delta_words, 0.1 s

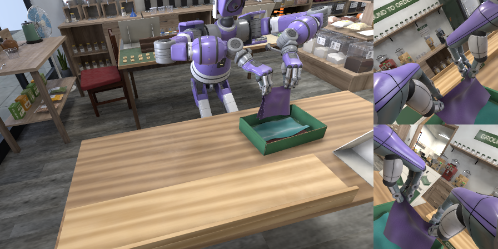R 301 440 850, 27 94 -22, 58 -34 -74, 1, tips 15 34 125, 21 49 125, 4 49 127, -13 47 122. L 392 439 881, -8 94 -34, 1 34 94, 0, tips 17 -34 124, 22 -50 126, 4 -49 126, -13 -47 122. Base. Camera 658, -4 57 82, 100 7 0

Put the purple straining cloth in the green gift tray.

R left 1 close 1t501514496i500495498m500494497 L right 0 close 1t499490497i499506498m500504498 B502509501
